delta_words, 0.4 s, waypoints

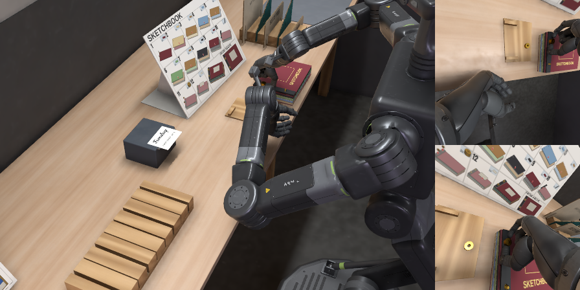R 156 976 1421, 0 100 -1, -70 1 72, 13, tips 17 27 107, 17 65 108, 7 45 62, -10 42 56, -22 41 51. L 217 927 1185, 83 38 41, 51 -82 -25, 18, tips 15 -30 125, 21 -64 126, 4 -63 126, -12 -64 122, -27 -66 109. Base. Camera 1016, 0 66 75, 100 0 0

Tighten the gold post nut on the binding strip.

R up 11 near 1 ccw 10t500500500i500501500m500499505r500500503l500499503 L right 0 tipaway 0 close 1t500500500i500500500m500499500r500499500l500500500 B500500500
